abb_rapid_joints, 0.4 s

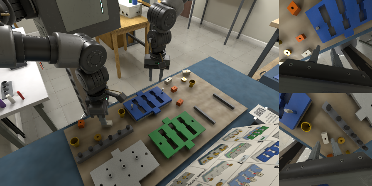R joints 98 24 -115 117 -67 -3 -46, 448 -173 68, 0 0 -100, 72 -69 0, 35. L joints 100 18 -115 119 -65 -2 -41, 433 135 78, 1 -1 -100, -75 -66 0, 35. Torso joints 781. Camera 799 -312 554, -52 48 -71, 68 73 -1
T_ROB_R: MoveAbsJ [98.5,24.0,-115.5,116.5,-66.7,-2.7,-46.2], vmax, fine, tool0;
T_ROB_R: g_MoveTo 35.2;
T_ROB_L: MoveAbsJ [100.3,18.0,-115.4,118.6,-65.3,-2.2,-40.8], vmax, fine, tool0;
T_ROB_L: g_MoveTo 35.3;
Set_torso [781.2];

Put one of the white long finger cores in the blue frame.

T_ROB_R: MoveAbsJ [98.5,24.0,-115.5,116.6,-66.7,-2.6,-46.2], vmax, fine, tool0;
T_ROB_L: MoveAbsJ [103.4,28.7,-121.9,119.2,-62.3,-1.7,-87.9], vmax, fine, tool0;
